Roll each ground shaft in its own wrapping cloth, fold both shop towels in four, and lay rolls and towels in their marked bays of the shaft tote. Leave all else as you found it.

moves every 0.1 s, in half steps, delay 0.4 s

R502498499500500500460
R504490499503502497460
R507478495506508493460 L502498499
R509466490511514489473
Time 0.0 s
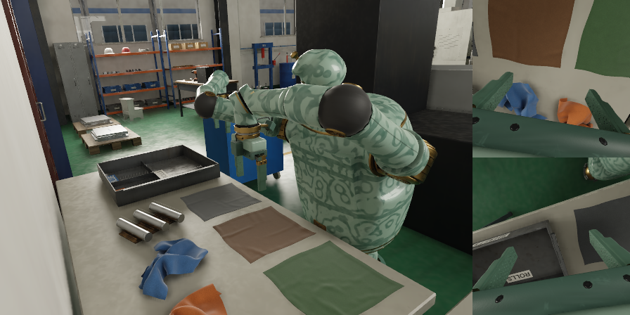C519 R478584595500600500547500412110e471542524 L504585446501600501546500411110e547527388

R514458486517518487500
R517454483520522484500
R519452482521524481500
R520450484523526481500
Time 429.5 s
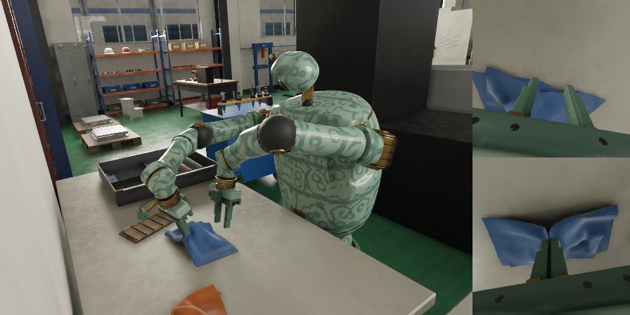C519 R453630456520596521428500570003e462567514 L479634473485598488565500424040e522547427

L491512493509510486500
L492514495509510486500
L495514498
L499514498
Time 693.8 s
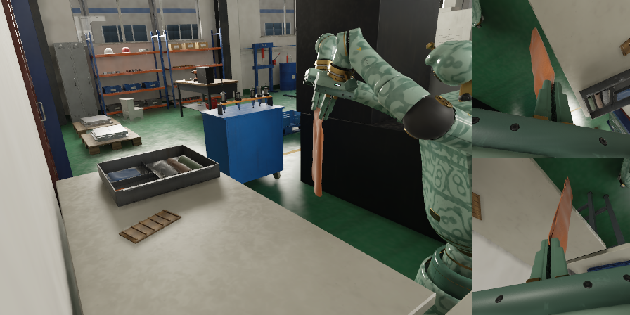C519 R563551511473591468596529501003e610541578 L562551483476593527404473509003e599539411

hold
hold
hold
B501499500
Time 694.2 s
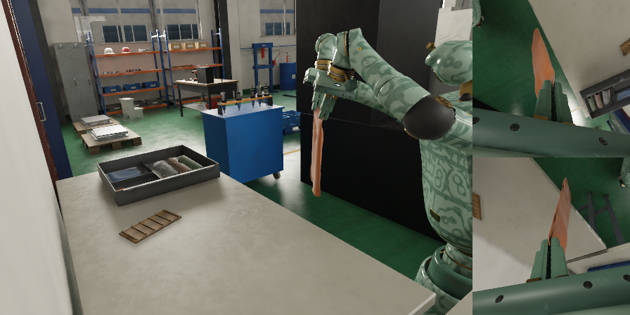C519 R563551511473591468596529501003e610541578 L562551483476593527404473509003e599539411

B502497501
B503496502
B503494502
B504493503
B505491504
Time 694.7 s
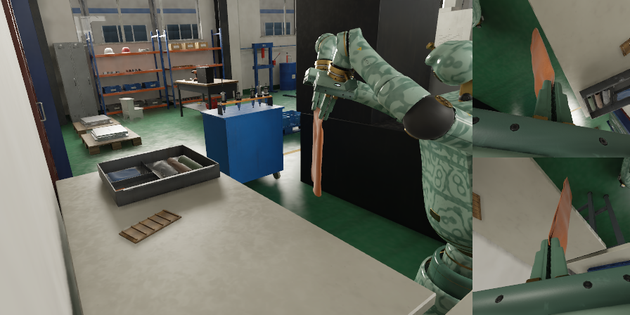C519 R563551511473591468596529501003e610541579 L562551483476593527404473509003e599539411

B506490504
B507489504
B508487505
B509486506
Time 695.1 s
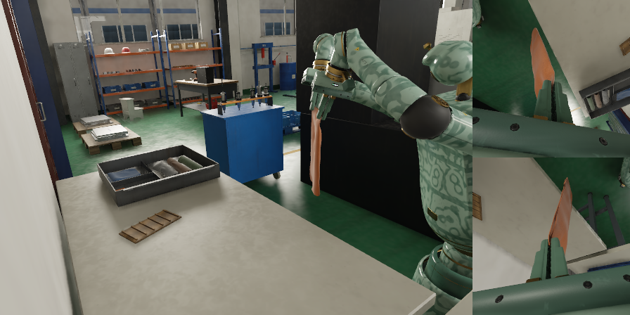C519 R561551512473591468596529502003e608541580 L561551485476593527404473508003e598539413

B510485506
B511483506
B511481507
B512481508
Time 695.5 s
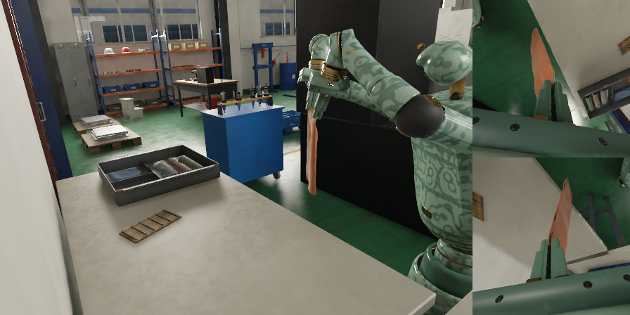C519 R558551515474591468596529503003e604541584 L558551488475593526404473507003e596539416

B513480509
B514478509
B514477509
B515476510
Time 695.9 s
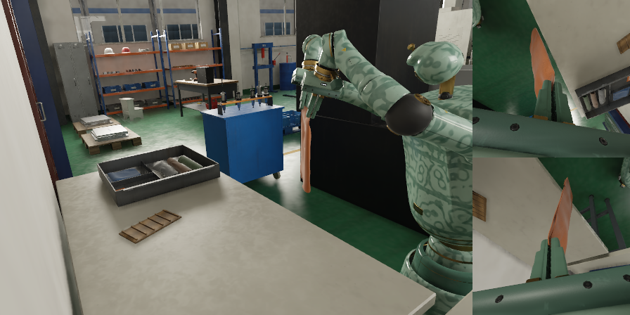C519 R553551520474591467596529505003e598541589 L554551492475593526404473505003e593539422

B516475510
B517474510
B517473511
B518472512
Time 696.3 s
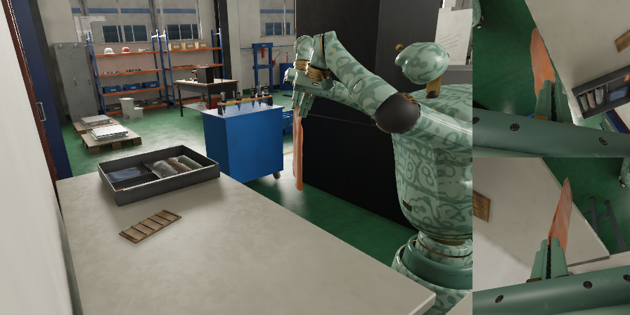C519 R547551525475591467595529508003e590541596 L548551498474593525404473503003e590539428

B518471512
B519469512
B519469512
B520468513
